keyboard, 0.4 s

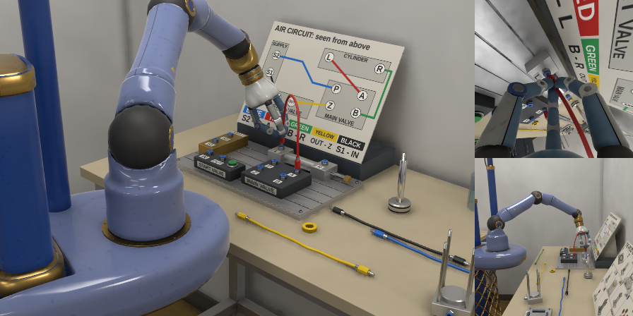R 108 640 1652, 45 88 -11, 85 -47 -24, 5, tips 0 -10 146, 9 6 146, -10 5 146. Base. Camera 731, 0 40 92, 100 0 0

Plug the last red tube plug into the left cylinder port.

> f2 x5
